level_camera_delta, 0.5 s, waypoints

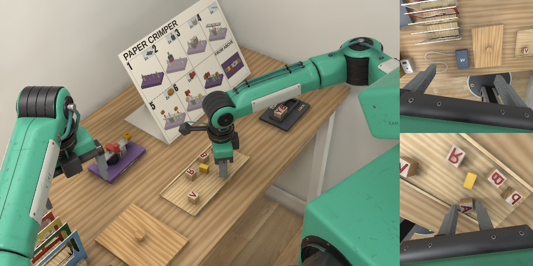R -1 977 871, 0 100 0, -10 0 100, 33. L -289 717 602, 0 100 0, 82 0 57, 110. Camera 1013, -4 70 72, 100 6 0

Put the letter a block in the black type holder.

R501502499500500500498 L501500500500500500500
